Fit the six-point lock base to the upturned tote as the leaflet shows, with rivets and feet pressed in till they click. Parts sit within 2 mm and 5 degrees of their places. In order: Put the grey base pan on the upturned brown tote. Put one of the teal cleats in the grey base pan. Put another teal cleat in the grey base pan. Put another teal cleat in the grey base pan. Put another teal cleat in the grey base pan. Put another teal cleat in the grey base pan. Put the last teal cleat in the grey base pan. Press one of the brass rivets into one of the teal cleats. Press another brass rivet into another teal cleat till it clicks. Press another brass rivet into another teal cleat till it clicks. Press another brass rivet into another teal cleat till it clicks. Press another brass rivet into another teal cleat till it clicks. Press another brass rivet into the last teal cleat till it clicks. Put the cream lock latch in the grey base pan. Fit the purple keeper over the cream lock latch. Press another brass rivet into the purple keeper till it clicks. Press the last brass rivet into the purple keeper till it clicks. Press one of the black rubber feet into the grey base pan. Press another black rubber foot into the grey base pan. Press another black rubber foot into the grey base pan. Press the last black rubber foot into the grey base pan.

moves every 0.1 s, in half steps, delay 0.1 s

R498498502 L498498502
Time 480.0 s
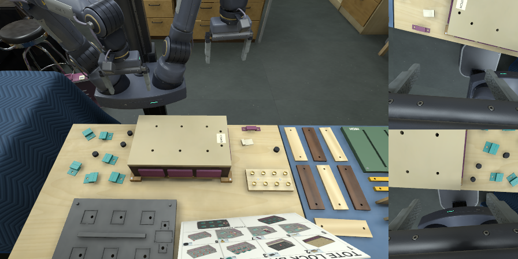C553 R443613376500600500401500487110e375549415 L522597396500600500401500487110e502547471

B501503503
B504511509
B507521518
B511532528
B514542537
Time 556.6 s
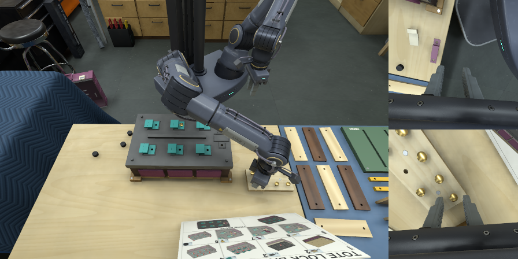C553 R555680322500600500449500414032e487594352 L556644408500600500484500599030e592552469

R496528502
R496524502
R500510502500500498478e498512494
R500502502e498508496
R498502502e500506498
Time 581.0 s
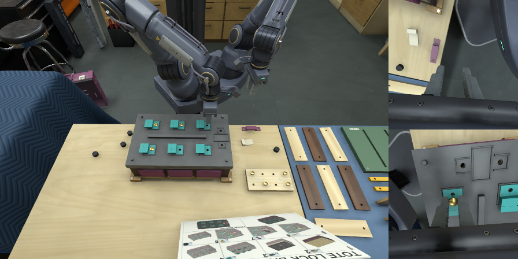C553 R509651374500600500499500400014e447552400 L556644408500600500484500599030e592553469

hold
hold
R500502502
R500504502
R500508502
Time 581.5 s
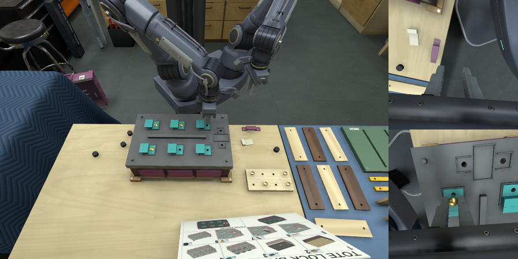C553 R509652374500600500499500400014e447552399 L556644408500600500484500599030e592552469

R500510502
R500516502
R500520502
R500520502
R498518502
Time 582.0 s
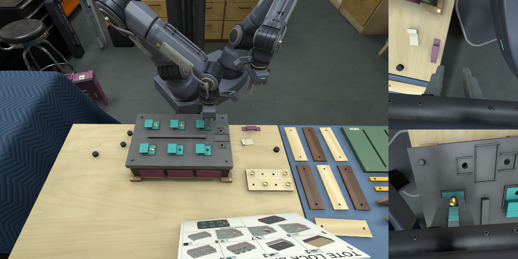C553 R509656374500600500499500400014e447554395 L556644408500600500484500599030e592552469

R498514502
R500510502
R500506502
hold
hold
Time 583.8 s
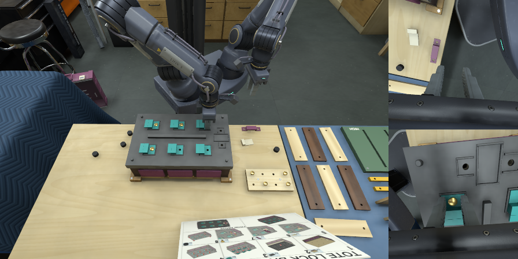C553 R509658374500600501499501400024e447555392 L556644408500600500484500599030e592553469

R527464477
R552472452500500500508
R573486433
R579498426
R583504424e554558404
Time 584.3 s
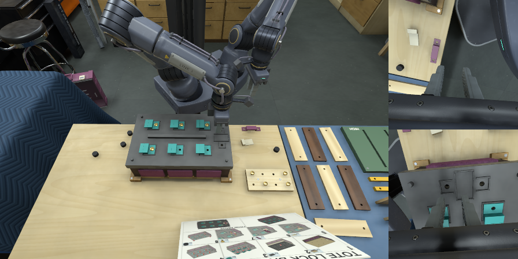C553 R523652361500600501499501400032e453562378 L556644408500600500484500599030e592553469

R585508422e562560413
R583520424e569562423
R579532428e571560437
R577546429e576564445
R573556431e574566453
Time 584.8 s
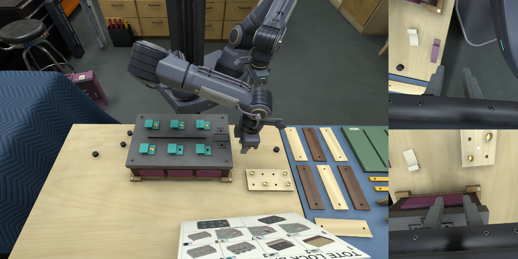C553 R542657344500600501499501400032e467575362 L556644408500600500484500599030e592552469

R569564433e574570459
R569564435e577572467
R565562439e575572475
R562560443e571570483
R542548460e552554490
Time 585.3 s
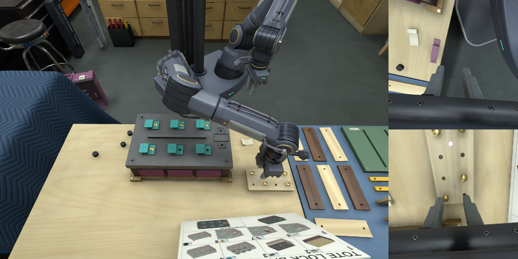C553 R562675326499600501499501400032e491597352 L556644408500600500484500599030e592552469

R525536475
R510518490
R502504498
hold
R500498500498500500500
hold
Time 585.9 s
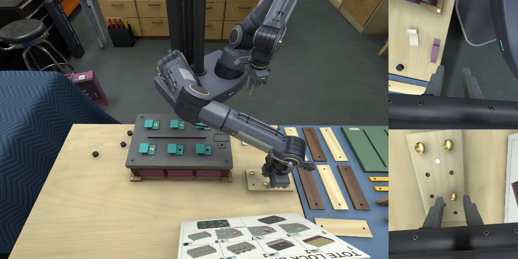C553 R566680322500600500499500400032e495602351 L556644408500600500484500599030e592552469

R500500502
R498514502
R496528502
R496524502
R500510502498500498477
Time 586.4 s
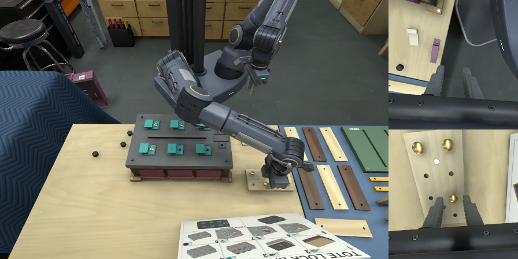C553 R565683322500600500499500400032e496603351 L556644408500600500484500599030e592552469

R500502502
R500500502500500500500
hold
R500498502
hold
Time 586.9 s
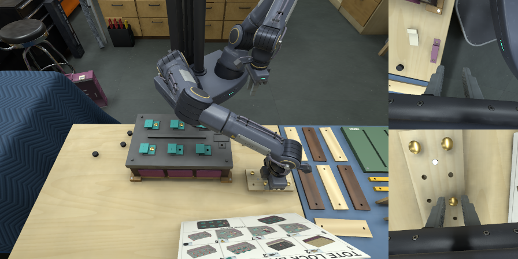C553 R566685322500600500499500400015e496604350 L556644408500600500484500599030e592552469

hold
hold
R500498502500500500494
R500498502500500500504
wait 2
R498484502
R498466502
R500448502
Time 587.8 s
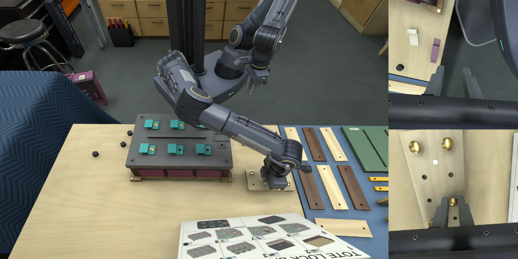C553 R565683322500600500499500400014e495602351 L556644408500600500484500599030e592552469

R496438502
R472430509
R447424518e440450509
R425424523
R419420526
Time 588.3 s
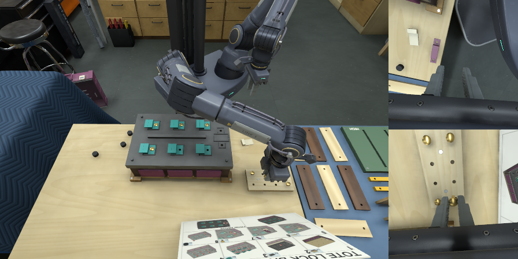C553 R558666324500600499499499400014e484590353 L556644408500600500484500599030e592552469

R415418528
R413422528
R407434530
R401452532e414452548
R393470533e412456554
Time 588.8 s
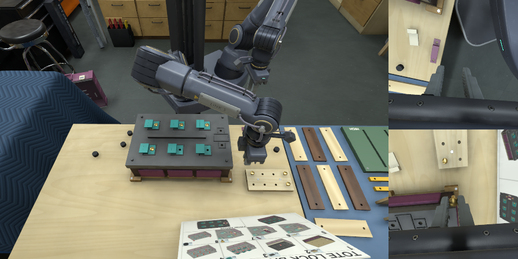C553 R538648330500600499499499400014e467576361 L556644408500600500484500599030e592552469

R389484533e417456564
R385492535e425454575
R388494537e436452587
R388496537e450452594
R389500535
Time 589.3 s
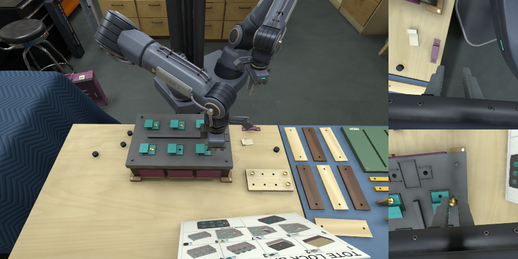C553 R506644339500600499499499400014e443561385 L556644408500600500484500599030e592552469

R395514533
R407526530
R435534523
R465532514
R486520507
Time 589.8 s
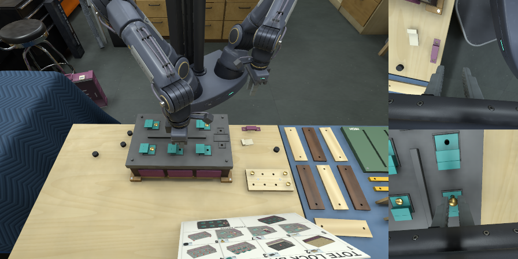C553 R483650345500600500499500400014e442554400 L556644408500600500484500599030e592552469

hold
hold
R500498502
hold
R500500502
R500502502
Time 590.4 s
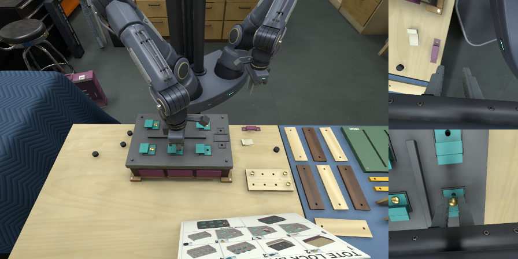C553 R482652346500600500499500400014e442554400 L556644408500600500484500599030e592552469

R500508502
R500512502
R500516502
R500518502
R500518502
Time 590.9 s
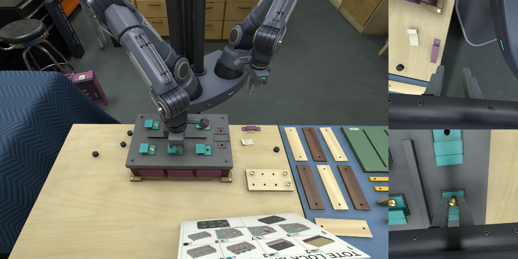C553 R482655346500600500499500400014e441555398 L556644408500600500484500599030e592552469

R500518502
R500514502
R500510502
R500506502498500500500
hold
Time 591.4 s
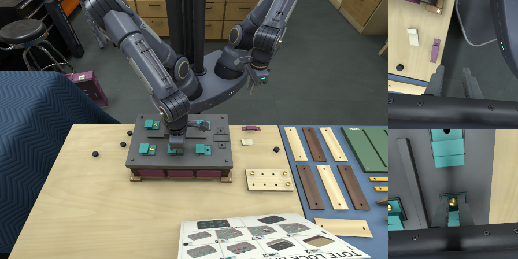C553 R483658346500600500499500400014e439557395 L556644408500600500484500599030e592552469

hold
R498500502
R498496502
hold
R500494500
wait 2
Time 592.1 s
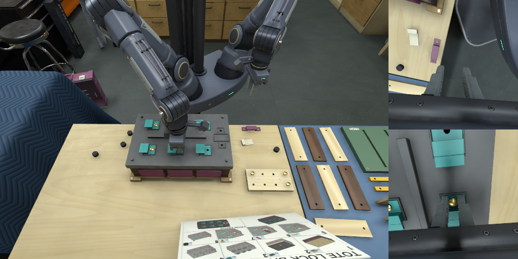C553 R483658346500600500499500400014e440557396 L556644408500600500484500599030e592552469

R500496500498500500514
R500498500500500500510
hold
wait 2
R500496504
R500482504
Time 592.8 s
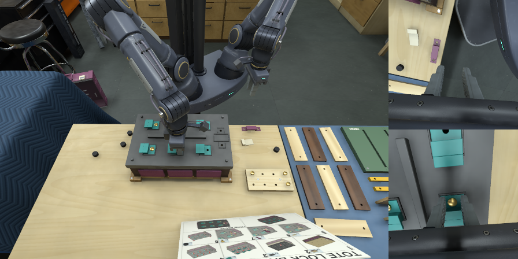C553 R483658345500600500499500400024e440557395 L556644408500600500484500599030e592552469

R504466502
R530458497
R562462491498500500508e499512472
R587476486
R599490484
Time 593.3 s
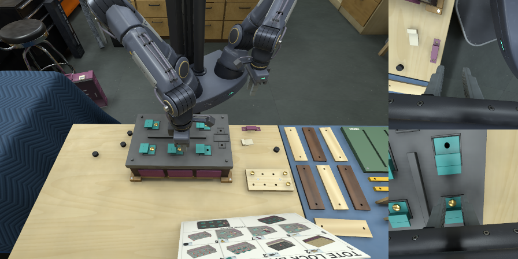C553 R489651344500600499499499400024e441556395 L556644408500600500484500599030e592552469

R603496483
R607498483
R605502483
R605504483
R605506483
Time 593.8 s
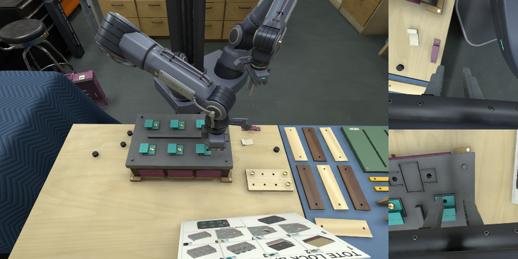C553 R515650340500600499499499400032e449567374 L556644408500600500484500599030e592552469

R601512483
R591532486e572550445
R580554488
R568574489
R560584491500500498500
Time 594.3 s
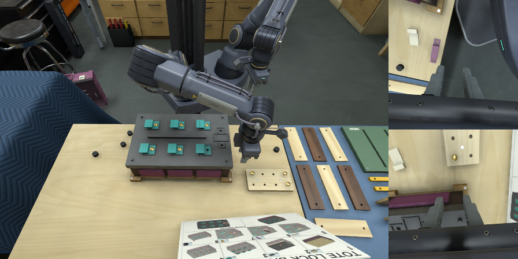C553 R541657336499600499499499400032e469579359 L556644408500600500484500599030e592552469

R552584492
R546578494
R532560495e535546480
R518540497
R508520500
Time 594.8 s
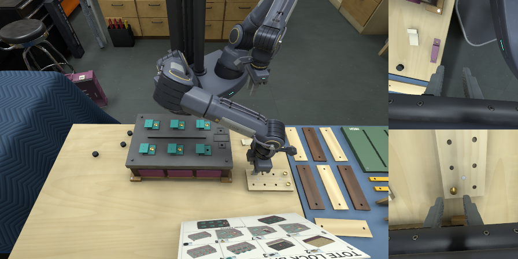C553 R554677334500600500499500400032e482592352 L556644408500600500484500599030e592552469

hold
hold
hold
R498512502
R496526502
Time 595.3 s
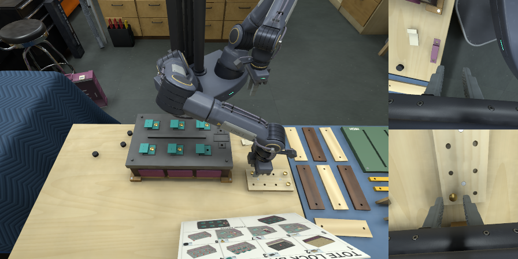C553 R555681333500600499499499400032e484594351 L556644408500600500484500599030e592552469

R496526502
R498512502500500500477
R500504502
hold
R500500502
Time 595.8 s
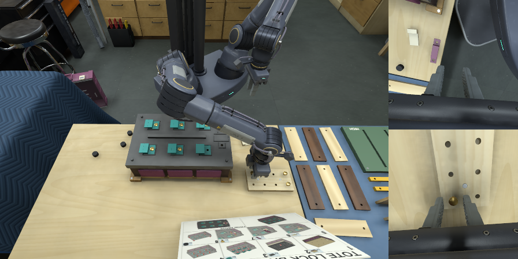C553 R554685333500600500499500400018e484596351 L556644408500600500484500599030e592552469

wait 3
R500498502500500500494
R500498502500500500504
hold
hold
R498484502
R498466502
R500446502
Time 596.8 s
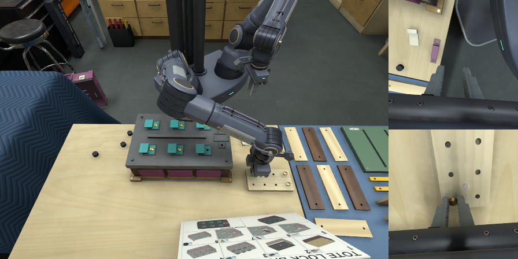C553 R554683333500600500499500400014e483594351 L556644408500600500484500599030e592552469

R496436502
R478424507e473464515
R459416514e455456520
R443406517e441446529
R435404519
